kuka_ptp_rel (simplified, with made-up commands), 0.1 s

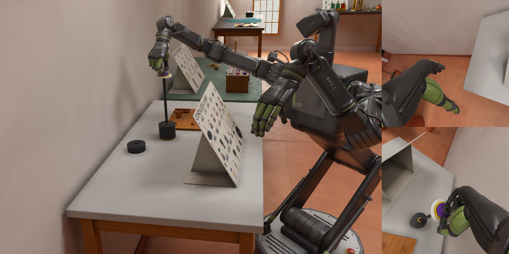R joints 120 63 -88 59 110 -93 -34, 498 -460 301, -1 0 -100, 80 61 0, 20, tips 16 22 106, 17 72 107, 6 44 73, -10 41 63, -22 39 58. L joints 87 30 -36 89 51 -115 33, 549 215 297, 0 0 -100, -100 0 0, 96, tips 15 12 123, 21 -106 124, 4 -106 125, -13 -107 122, -28 -104 102. Torso joints 283. Base. Camera 1267 873 708, -52 -76 -40, -82 57 -3

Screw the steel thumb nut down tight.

R: PTP_REL {A1 -0.44, A2 -1.02, A3 0.63, A4 -2.44, A5 0.83, A6 -1.67, A7 -3.64}
R: GRIP(14.2)
R: SET_thumb({thumb_x 1.0, thumb_y 2.0, thumb_z 0.0})
R: SET_index({index_x 1.0, index_y -2.0, index_z 0.0})
L: PTP_REL {A1 0.03, A2 0.00, A3 0.02, A4 0.15, A5 0.03, A6 -0.11, A7 0.09}
